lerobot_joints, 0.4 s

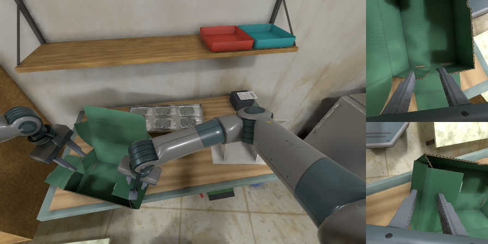R joints 70 1 -98 114 -125 79 -52, 398 179 924, 12 29 -95, 21 93 31, 43. L joints 73 77 -91 117 80 -69 -62, 480 433 950, 8 -10 -99, -97 22 -10, 52. Torso joints 814. Base. Head 0 46. Camera 133 1 1540, 69 0 -72, 0 -100 0
{"right_j1.pos": 69.6, "right_j2.pos": 1.4, "right_j3.pos": -97.5, "right_j4.pos": 113.7, "right_j5.pos": -125.2, "right_j6.pos": 78.6, "right_j7.pos": -52.2, "right_grip.pos": 34, "left_j1.pos": 73.5, "left_j2.pos": 77.1, "left_j3.pos": -91.1, "left_j4.pos": 117.3, "left_j5.pos": 79.8, "left_j6.pos": -69.2, "left_j7.pos": -62.0, "left_grip.pos": 41, "t1.pos": 814.0, "forward.pos": 0.0, "left.pos": 0.0, "turn_left.pos": 0.0, "pan.pos": -0.1, "tilt.pos": 45.9}

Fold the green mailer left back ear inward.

{"right_j1.pos": 69.4, "right_j2.pos": 0.6, "right_j3.pos": -98.4, "right_j4.pos": 112.2, "right_j5.pos": -125.1, "right_j6.pos": 79.0, "right_j7.pos": -52.4, "right_grip.pos": 34, "left_j1.pos": 74.1, "left_j2.pos": 75.7, "left_j3.pos": -91.3, "left_j4.pos": 115.9, "left_j5.pos": 80.1, "left_j6.pos": -74.0, "left_j7.pos": -61.9, "left_grip.pos": 79, "t1.pos": 813.2, "forward.pos": 0.0, "left.pos": 0.0, "turn_left.pos": 0.0, "pan.pos": -0.1, "tilt.pos": 45.9}
